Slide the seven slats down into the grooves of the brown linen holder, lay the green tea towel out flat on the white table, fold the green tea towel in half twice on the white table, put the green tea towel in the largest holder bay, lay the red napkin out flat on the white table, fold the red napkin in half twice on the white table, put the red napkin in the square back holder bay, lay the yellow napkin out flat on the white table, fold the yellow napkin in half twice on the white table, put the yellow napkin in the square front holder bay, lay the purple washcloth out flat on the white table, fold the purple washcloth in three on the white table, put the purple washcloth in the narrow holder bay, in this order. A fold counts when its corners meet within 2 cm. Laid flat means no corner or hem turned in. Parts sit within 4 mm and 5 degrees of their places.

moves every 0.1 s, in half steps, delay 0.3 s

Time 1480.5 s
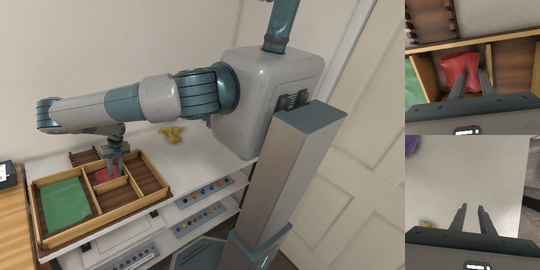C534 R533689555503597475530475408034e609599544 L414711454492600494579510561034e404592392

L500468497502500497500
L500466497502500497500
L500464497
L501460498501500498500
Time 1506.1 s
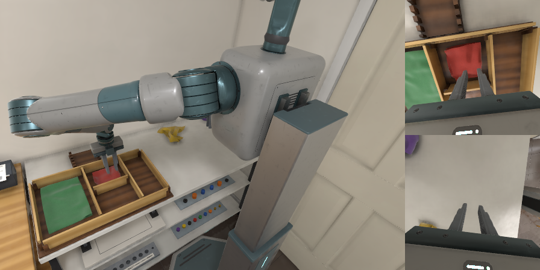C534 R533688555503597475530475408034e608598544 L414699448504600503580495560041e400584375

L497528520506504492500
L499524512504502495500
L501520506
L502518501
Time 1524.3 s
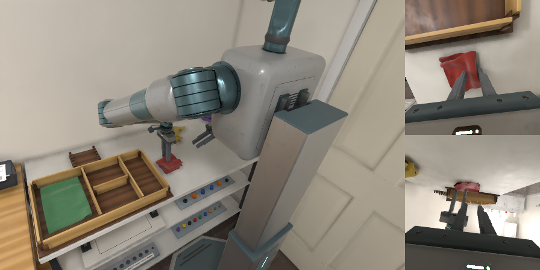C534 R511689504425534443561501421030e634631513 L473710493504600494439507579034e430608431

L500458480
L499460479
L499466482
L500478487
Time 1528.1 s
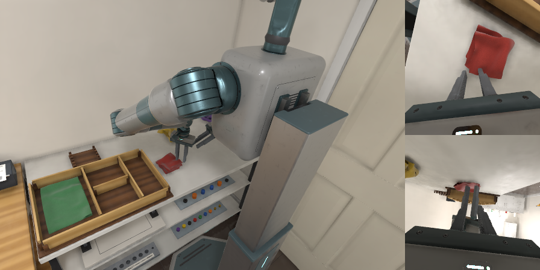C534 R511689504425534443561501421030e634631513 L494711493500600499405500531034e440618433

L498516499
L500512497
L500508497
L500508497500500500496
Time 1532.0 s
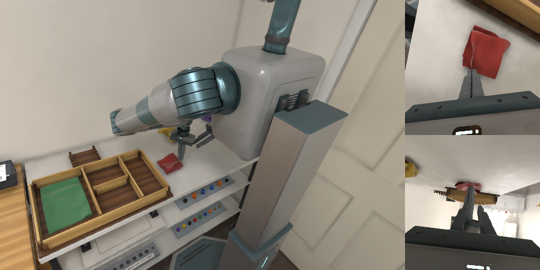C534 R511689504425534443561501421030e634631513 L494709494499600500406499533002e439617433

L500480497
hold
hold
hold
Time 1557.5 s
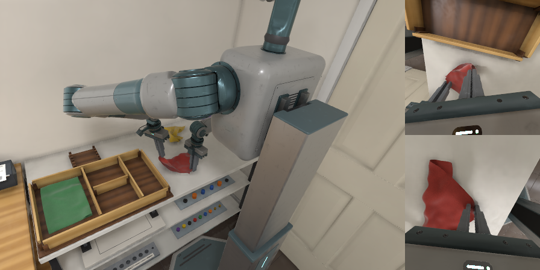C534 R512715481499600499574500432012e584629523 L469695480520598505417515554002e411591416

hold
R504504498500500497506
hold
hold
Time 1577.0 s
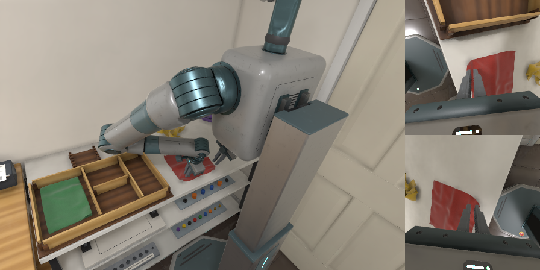C534 R542703487474594523563534431012e624624525 L504703458485594532449465579008e433624415

R491498506474492485500 L498498509479510479500
R493498502480494490500 L498498506485508483503
R496496499 L499498502491504488503
R500498497494498498500 L500498500496502495500
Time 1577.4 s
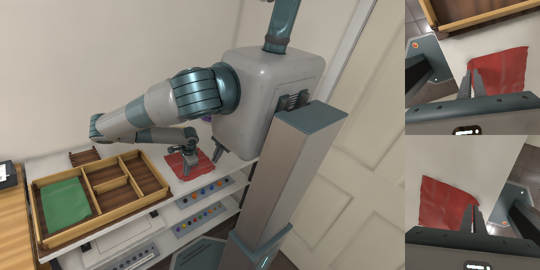C534 R541703489484599501571512431005e620616532 L504704460503599516451488586008e426615417

L501498498498500499496
L501498498500500500500
hold
hold
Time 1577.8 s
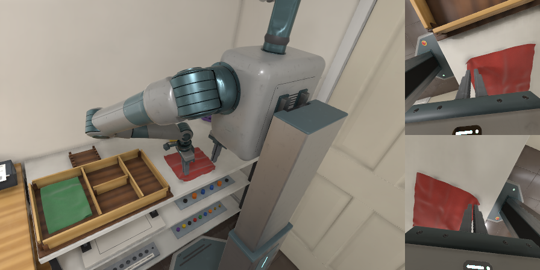C534 R540703489488599492573503432005e618613535 L503703461511599509453497588011e424612418

R498498499
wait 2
R504502495501500498500 L501504496499500502500
R508506493502500497500 L501510496499500504500
R512512491504500495500 L501518496498500506500
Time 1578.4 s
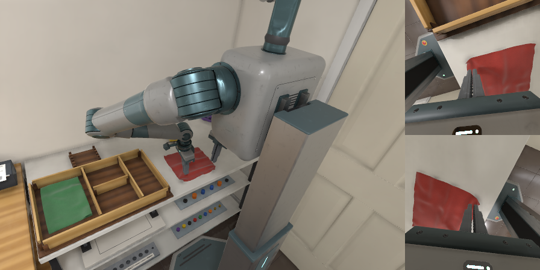C534 R540703489489599491573503432005e618613535 L503703461511599509453497588003e424612418

R514514491505500494500 L501520496497500508500
R516516492505500494500 L502522494495500506500
R514516491505500494500 L500522493495500506500
R512514491505500494500 L499522492
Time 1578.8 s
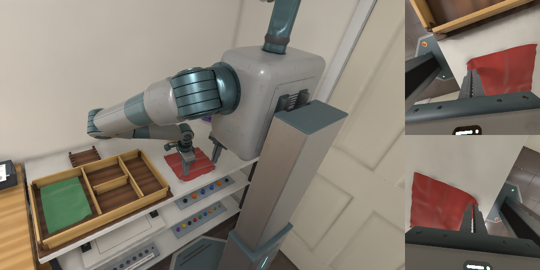C534 R541704489490599493573502432005e618614535 L503705461509599508453497588003e425613419

R509514492 L497522490498500503500
R506512495 L496520489
R505512496 L496518489
R502512497 L493514487e498500496
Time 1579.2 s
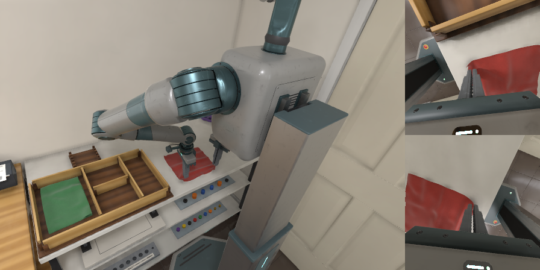C534 R543707488494600495574501432005e616616533 L503709460505600505454498589003e427615420

R502514497 L491512486
R502514497 L489508484
R502512497 L491506483
R501510498 L492504481
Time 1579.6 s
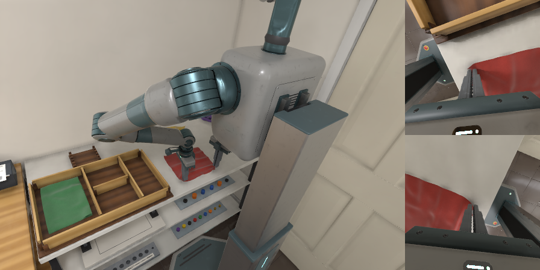C534 R544710487494600496574501432005e616617533 L503712458505600504454498589003e428616419

R501510498 L492504481
R501510498 L492504484
R501510498 L494504485
R501510498 L496504489
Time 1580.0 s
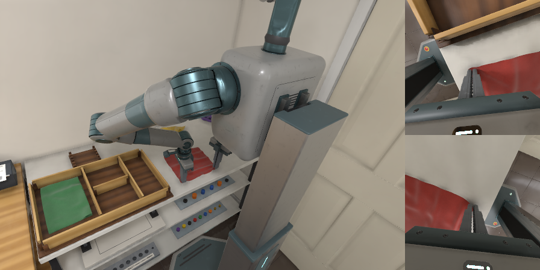C534 R544712487495600496574501432005e616618532 L501714456505600505454498589003e427616417

R503510500 L498504493
R504508498502500501497 L499504494
R506504499 L499504494
R507502500500500500506
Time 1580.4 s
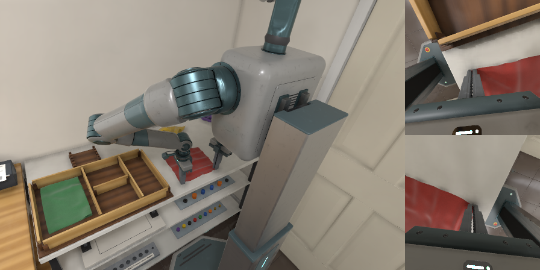C534 R544714487494600496574501432005e616619531 L500715454505600505454498589003e426616415

R509502504
R511502506
R511502506500500500497
R512502504
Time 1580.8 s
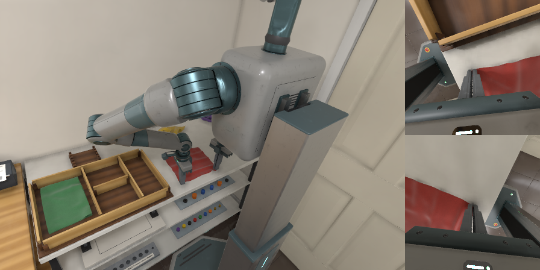C534 R545715487494600496574502432004e617619531 L500715453505600505454498589003e426616415

R512502504500500500505
R510502503501500498507
R508502503
R506498502 L498498496
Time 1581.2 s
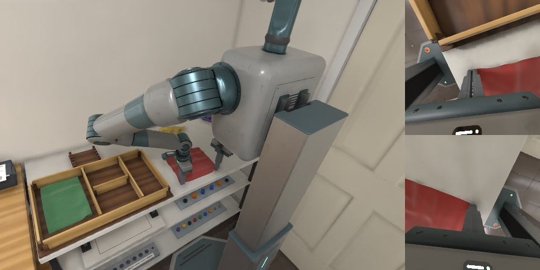C534 R546715489494600496574502432000e619618531 L500715453505600505454498589003e426616415

R504490501 L498492496
R502478501 L500480497
R497466500e496480515 L500466500
R496458499 L500458500
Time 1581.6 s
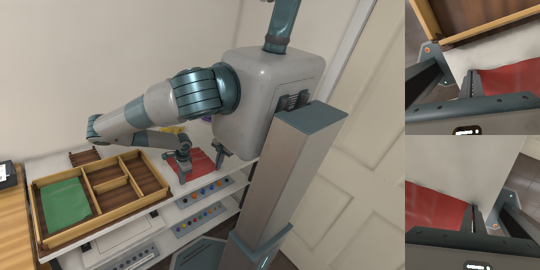C534 R548715489494600496574502432004e620618531 L500715453505600505454498589003e425616415

R496456499 L497456500
R496458499 L498458499
R497464498 L498462499
R498476499 L500474497
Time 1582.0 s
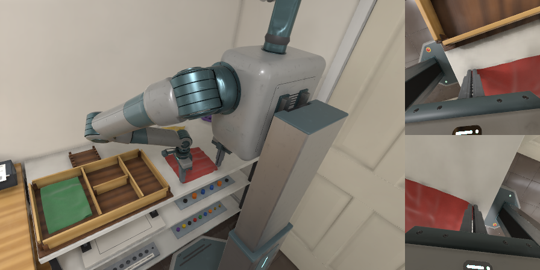C534 R547709490494600496574502432004e620615533 L500710453505600505454498589003e424614415

hold
hold
hold
hold
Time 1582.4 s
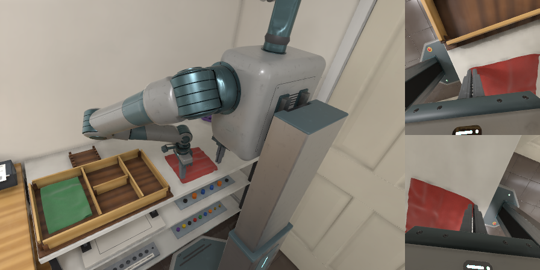C534 R547704490494600496574502432004e619613535 L499704453505600505454498589003e422611416

hold
R496496502500504500504 L498498506500496500505
R491494508500510500506 L495494514499490502507
R483490519500520497500 L489490524498480503500
R475486529501528496510 L485486533498472503504
R469484534502534494500 L483484542496466505500
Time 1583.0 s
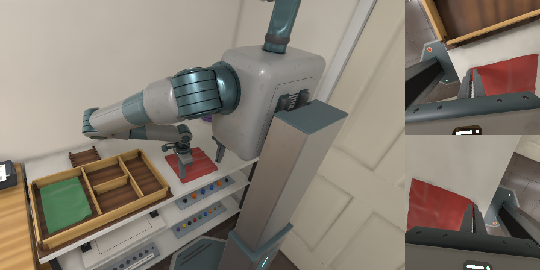C534 R546704490494600496573502431004e619613535 L499704454505600505453498588010e422611416

R466482537504538495504 L480482545495462504504
R464484540504540495500 L478482549495460504500
R463484542502540497504 L477484550496460505504e507490523
R462488546501540496500 L474488553496462505500
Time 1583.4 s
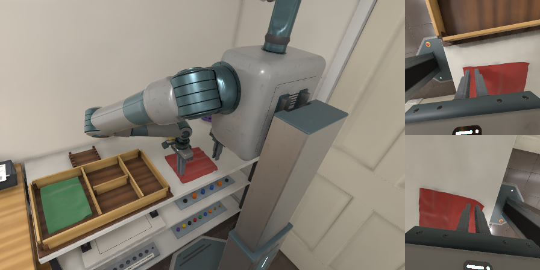C534 R543702494496600497563500422014e617613535 L497702459503600503441499581014e423611418

R461492551501540496500 L469494560498462503500
R458500558501540498500 L462504566499464502500
R455506562501540498506 L457510573500464500505
R453510565500540500500 L453512578500466500500
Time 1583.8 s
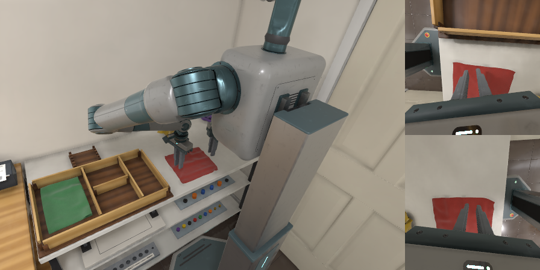C534 R536700503499600499541500409022e613613536 L492699469500600500423499563022e425610421

R452512569500540500500 L451514578502464501503
R455514569502538501500e465502503 L451514578502466501500
R453514568502538501505 L453514578502466501503
R456512564502538501500 L453512575502468501500e520498530
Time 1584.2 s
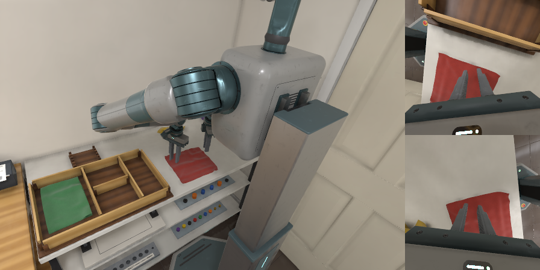C534 R528701514500600499518499402028e608613536 L485701482499600499411500546030e426609424

R458510561502536501500 L457510570502468501500e520498530
R468508549502528501500 L465508556503474500500e519498525
R476506535500520500500 L474506541503482500500
R487502517500512500500 L484502521502490501500
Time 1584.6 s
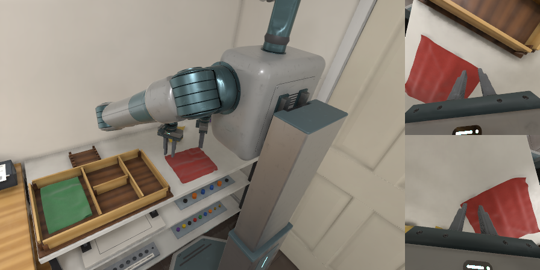C534 R521703525499600499496499400033e603614536 L476704495499600499404499527033e429610428

R492500507502506501504 L494500508502496501504
hold
R500498500502500501497
R501498498 L500498497500500500497
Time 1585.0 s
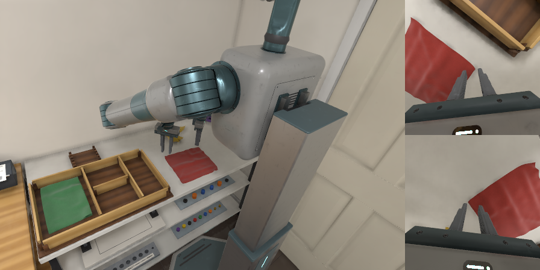C534 R517705531500600499484499401034e599614536 L472705501499600499401499517033e432610432

hold
hold
hold
hold
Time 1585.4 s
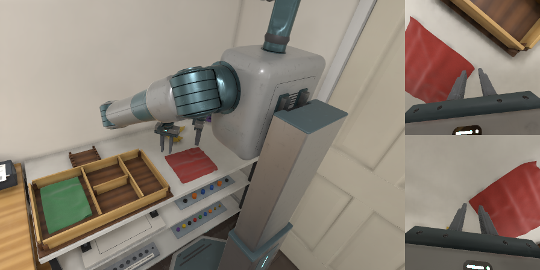C534 R517705531499600500484500401034e599615536 L472705502499600500401499517034e432610432

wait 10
R504512498501500498500 L504512498
R506524499 L507526500
R507534498 L508534499501498498500
R504532498 L506532499
R504526495500502500500 L504526498
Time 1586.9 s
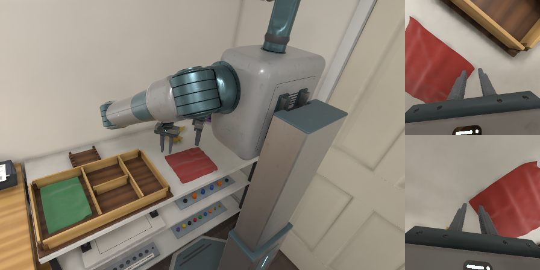C534 R517706531499600500484500401034e599615536 L472706502499600500401499517034e432610432

R501522496 L503520500
R502520497 L501518498
R501518498 L501518498
R501516498 L500516497
